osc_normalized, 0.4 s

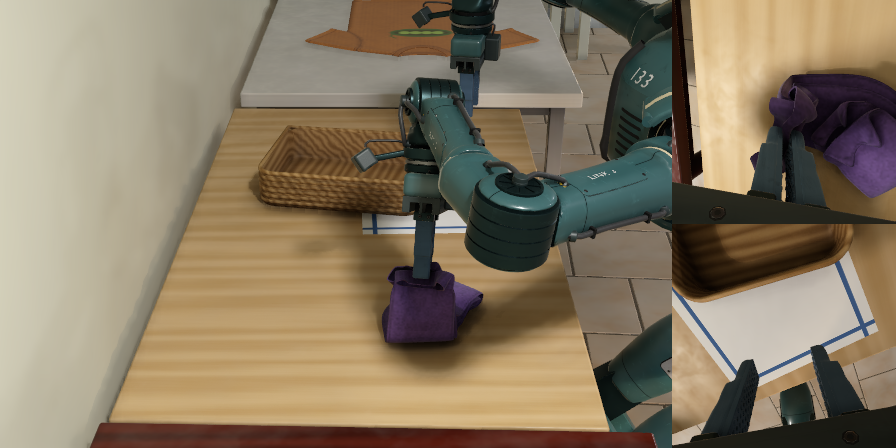R 382 -175 161, 0 0 -100, 0 -100 0, 46. L 366 282 101, -2 37 -93, 4 -93 -37, 5. Base. Camera 138 1476 758, 25 -86 -44, -96 -27 -2

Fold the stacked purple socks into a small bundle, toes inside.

[0.000, 0.000, 0.000, 0.000, 0.000, 0.000, 0.16, -0.004, -0.056, -0.004, 0.040, 0.004, -0.047, 1.00, 0.000, 0.000, 0.000]
